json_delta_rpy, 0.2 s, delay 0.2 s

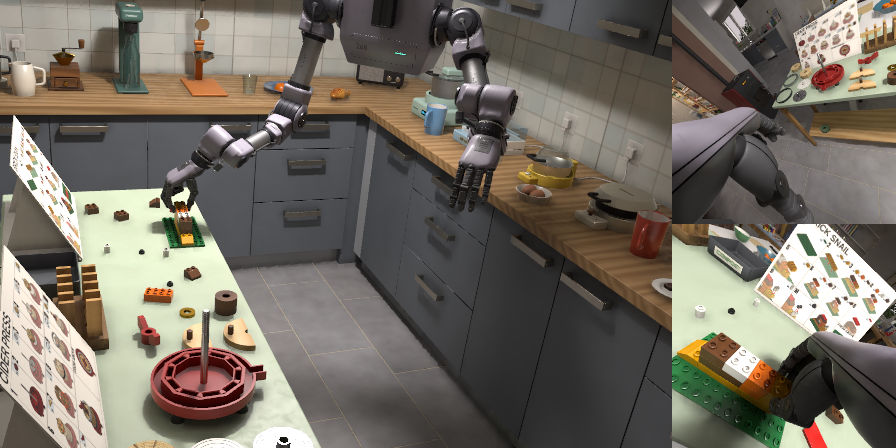R 505 -401 900, 0 0 -100, 70 -72 0, 25, tips 14 25 124, 22 65 125, 5 65 124, -12 43 55, -28 40 50. L 593 424 1178, 0 0 -100, -100 0 0, 96, tips 15 12 123, 26 -105 124, 5 -106 125, -16 -106 122, -40 -102 103. Base. Camera 2084 734 1730, -85 -35 -40, -42 90 10

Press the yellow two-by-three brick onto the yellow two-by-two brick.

{"right": {"position": {"x": 0.4, "y": 0.4, "z": 2.1}, "grip": 0.11}}
